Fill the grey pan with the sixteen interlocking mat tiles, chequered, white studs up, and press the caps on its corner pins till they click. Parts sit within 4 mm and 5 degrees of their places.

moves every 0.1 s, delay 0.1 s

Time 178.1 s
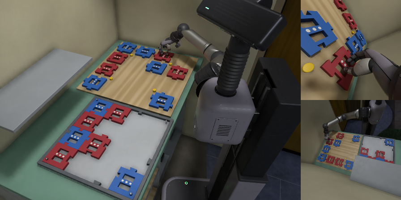C544 R524695561503600507408500538018t513530605i518561606m503561605r492534554e583661488

R497509499
R498511500
R499511500e496505500
R499511499
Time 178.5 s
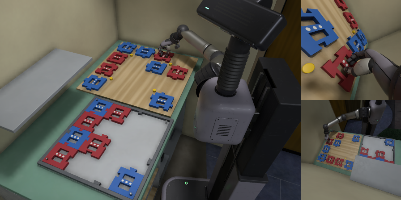C544 R523698561502600506408500538018t513530605i518561606m503561605r492534554e582661488

R499508499
hold
hold
Rm500501500
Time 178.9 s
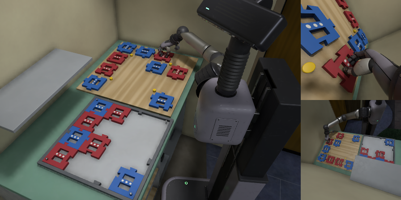C544 R523699561502600506408499538018t513530605i518561606m503560605r492534554e582662488

Rm500502500
hold
Rt502509498i500493500m500496501
Rm500494502
Rt502512497i500494500m500494501
Rt502517493i499493499
Rt503519492i499491498m500496500
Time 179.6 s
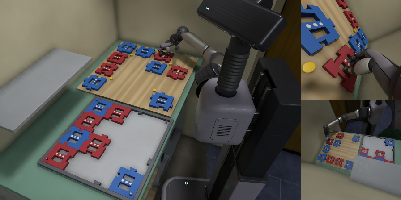C544 R523699561502600506408500538011t513534604i518557606m503558607r492534554e582662488

hold
Rm500494500
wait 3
R499498498
R499492498
R500486498
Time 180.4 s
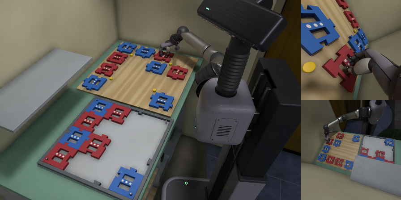C544 R523699561502600506408500538011t513534604i518557606m503558608r492534554e582662488

R499480497500501499500
R492481494500504500500
R483484491500507500500
R471488487500511500500
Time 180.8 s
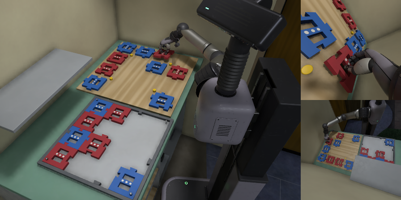C544 R522693560503600506409500541011t514535604i517559607m503558609r492534554e583660488

R463490482500515500500e495497503
R457492475500519500500e495497503
R455494469501521500500e494497503
R457497464501522500500
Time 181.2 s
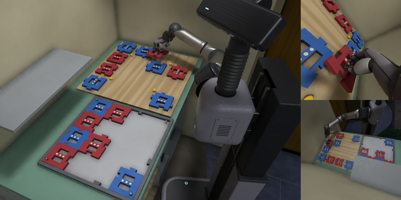C544 R509690553504600505418500558011t515535604i517559607m503558609r492534554e581659490

R460499461500523500500
R464500459500523501500
R467500457500524501500
R471500455500524501500
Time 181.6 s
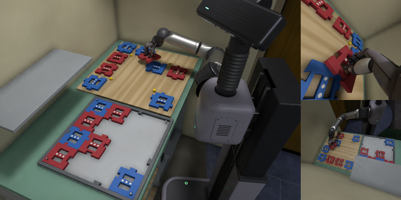C544 R498690541505600505436500577010t515535604i517559607m503558609r492534554e577656492

R474499452500523500500
R478500450500523500500
R481501448500523500500
R485501447500524500500
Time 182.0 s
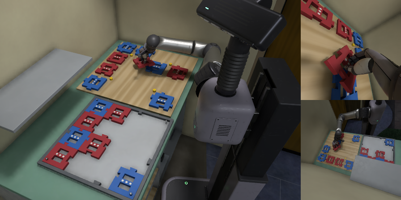C544 R490689525506600503458500591010t515535604i517559607m503558609r492534554e571651494

R488501446500524500500
R492500444500524500500
R495499440500523500500
R499499439500523500500
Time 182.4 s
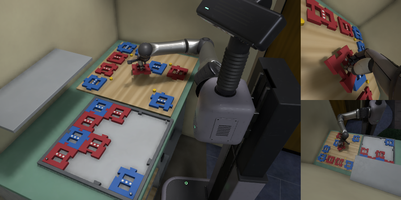C544 R487690507507600502483499599010t515535604i517559607m503558609r492534554e561645496

R501500438500523500500
R504501440500523500500
R507502440500522500500
R510501440499522500500
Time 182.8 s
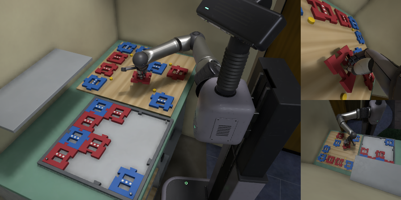C544 R488689490506600501505499600010t515536604i517559607m503558609r492534554e552639497

R514499440499522500500
R516498440499522500500
R517499442500521499500e475479491
R514500453500516499500e481480491
